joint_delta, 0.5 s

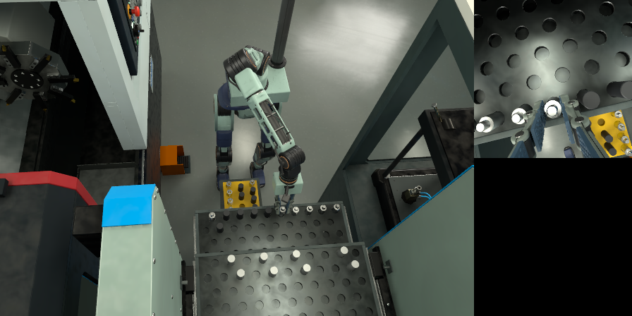R joints 30 42 51 85 -42 56 32, 652 20 325, 26 -1 -97, -5 -100 0, 24. Torso joints 456. Base. Camera 1144 -276 1723, -46 10 -88, 13 99 4

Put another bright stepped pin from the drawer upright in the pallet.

R527461532499528537482490 B500500500
